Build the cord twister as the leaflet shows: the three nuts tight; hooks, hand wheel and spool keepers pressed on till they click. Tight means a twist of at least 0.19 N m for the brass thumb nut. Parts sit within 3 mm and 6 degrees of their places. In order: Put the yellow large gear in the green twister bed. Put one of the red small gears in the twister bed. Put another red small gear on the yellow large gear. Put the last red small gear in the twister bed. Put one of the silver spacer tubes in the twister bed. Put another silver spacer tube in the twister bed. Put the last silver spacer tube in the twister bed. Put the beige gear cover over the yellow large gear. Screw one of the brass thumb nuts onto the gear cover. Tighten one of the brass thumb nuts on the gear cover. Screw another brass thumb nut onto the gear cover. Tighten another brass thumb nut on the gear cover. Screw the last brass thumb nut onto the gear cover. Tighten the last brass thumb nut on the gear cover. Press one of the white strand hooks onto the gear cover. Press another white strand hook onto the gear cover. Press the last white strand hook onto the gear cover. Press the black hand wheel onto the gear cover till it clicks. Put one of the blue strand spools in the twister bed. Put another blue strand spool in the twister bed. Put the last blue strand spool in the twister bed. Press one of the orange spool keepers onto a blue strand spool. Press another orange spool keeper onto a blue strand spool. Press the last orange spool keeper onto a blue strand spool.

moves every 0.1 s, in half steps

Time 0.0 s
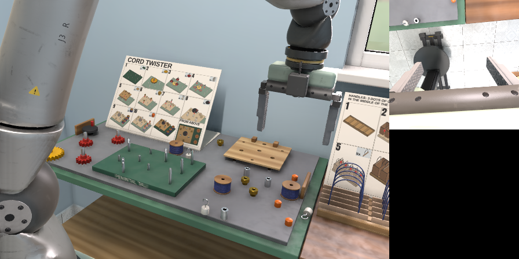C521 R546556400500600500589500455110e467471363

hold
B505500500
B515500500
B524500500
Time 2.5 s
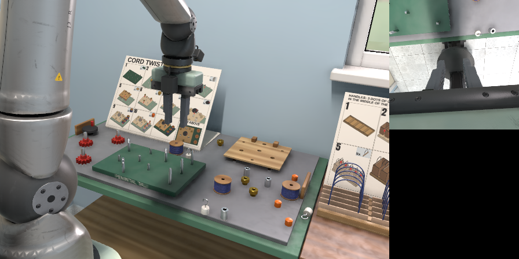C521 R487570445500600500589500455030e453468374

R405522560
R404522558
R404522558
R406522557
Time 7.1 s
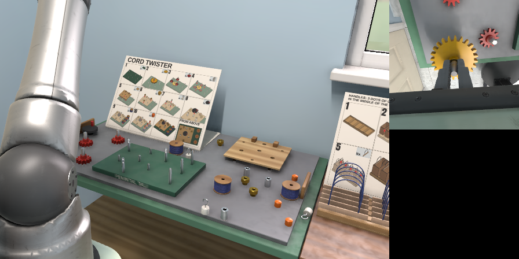C521 R396600504500600501589500454011e435501432

R606494483497506499500e561470477
R611500483497506499500e562476478
R612500481500506500500
R609498481500506500500
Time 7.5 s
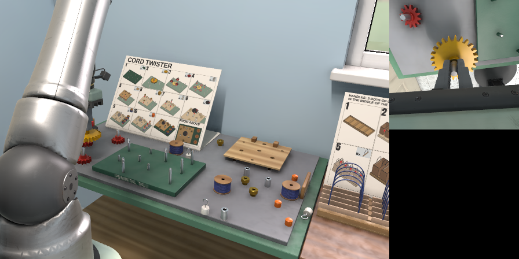C521 R421599500500600500586500450011e448494427

R609500481
R611500483500504500500
R609502484500506500500
R605512481500506500500
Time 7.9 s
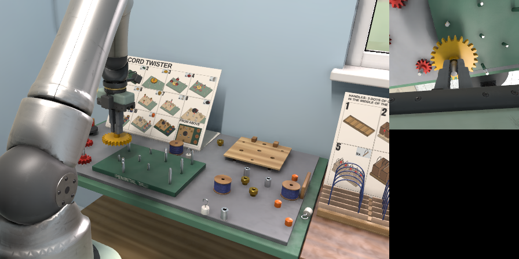C521 R446599496499600500584501446011e459491421

R594526484499506498500
R563538490
R528540496
R511524498
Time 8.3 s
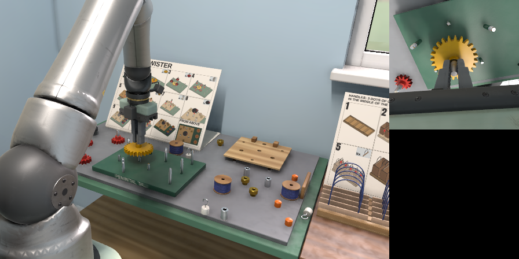C521 R460607494500600500583500444011e465493422

hold
R500500500
hold
hold
R497506499501500502500
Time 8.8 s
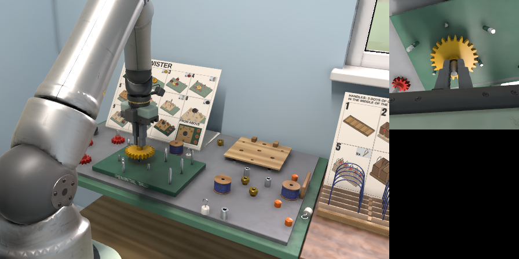C521 R460608494500600500583500444011e466494422

R497512499
R499512498
R500512500
R500518500e512512507
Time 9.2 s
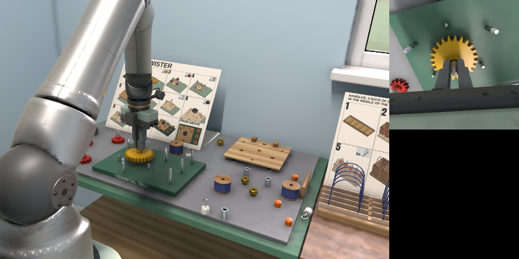C521 R460611493500600500583500444011e466495423

R500524500e511514510
R500520500e504510509
R498514501e500506507
R500508500
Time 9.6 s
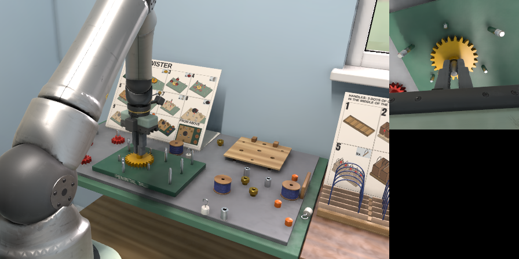C521 R460615493500600500583500444011e467497425

hold
hold
R500502500498500501514
R500502500498500501509
hold
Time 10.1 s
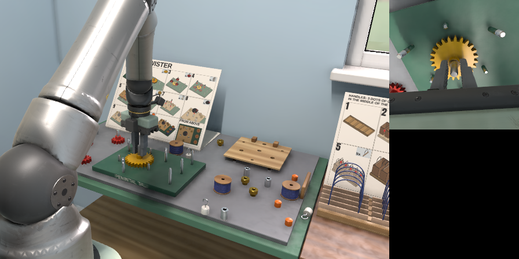C521 R460615493499600499583500444020e468497425

hold
R500488500
R500468500
R496446501
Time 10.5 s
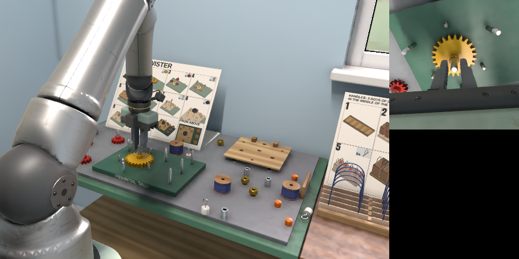C521 R460610493499600499583500444020e467496424

R487424502
R462432504500502500500
R428464507
R404490510500502500510
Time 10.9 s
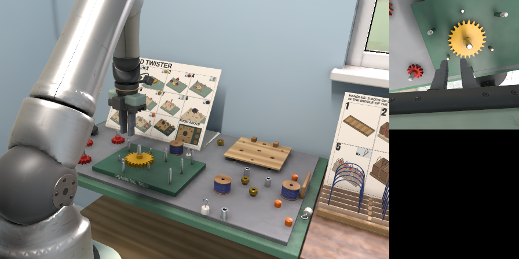C521 R448599494499600500582501443020e462490420

R398496512502504499500
R400498511
R400502511500502500500
R407514511500504500500
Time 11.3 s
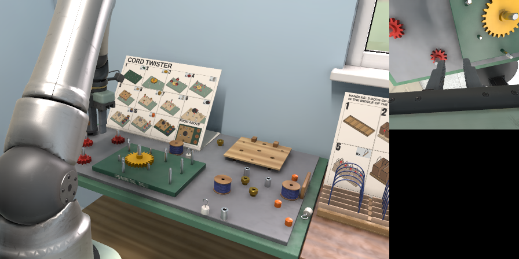C521 R426599497500600500581500441030e451491423

R416534510
R439546506
R472544504
R493532500e501518516
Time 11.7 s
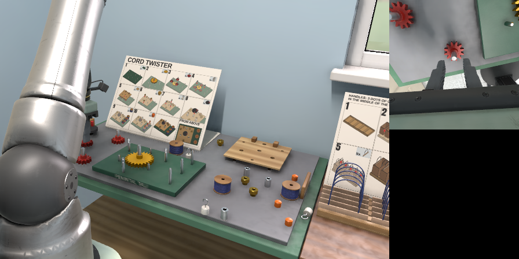C521 R415608498500600500580500440030e444497429

hold
R500502500
hold
R500500500
R500510500
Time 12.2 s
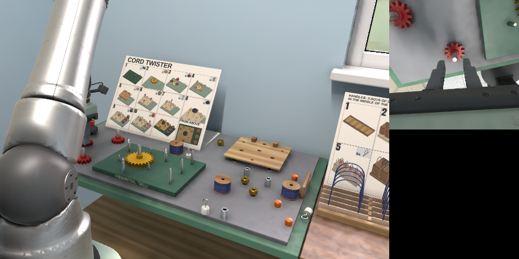C521 R415609498500600500580501441030e444498430

R500524500
R500534500
R500536500500502500500
R502534499
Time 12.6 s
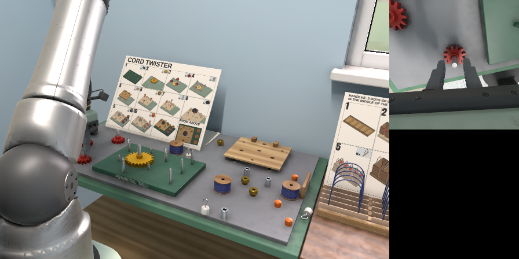C521 R415616498500600500580500440030e444501433

R500524500
R499516498
hold
hold
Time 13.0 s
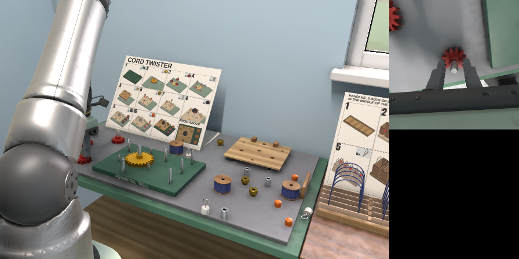C521 R415620498500600500580500440030e443503434

R501498502500500500470
hold
hold
hold
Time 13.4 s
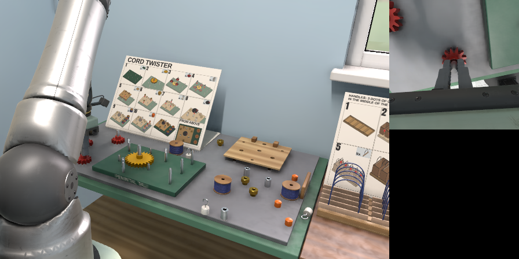C521 R415619498500600500580500440011e443503434

hold
hold
R500484500
R504464499500498500500
R521446496500494500500
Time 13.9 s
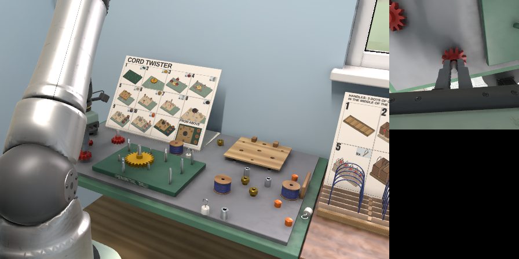C521 R416614498500600500581500441011e444501433

R541436493500490500500
R565448486498484501500
R584470483498480501500
R593490482500478500500
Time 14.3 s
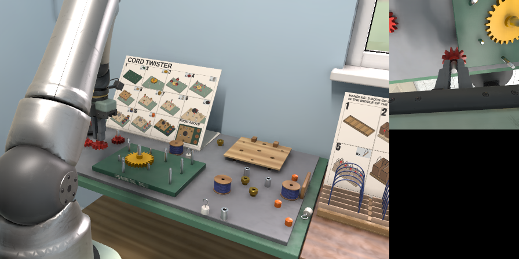C521 R432605495499600500588501452011e452493425

R589504482500478500500
R563516487500484500500e542502494
R539520494500492500500
R518512495499496498500
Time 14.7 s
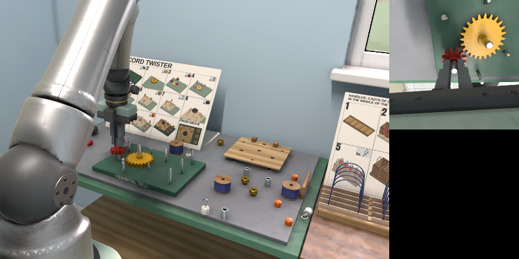C521 R444608492499600500592501461011e461493423

hold
hold
hold
R501506502
R499512503
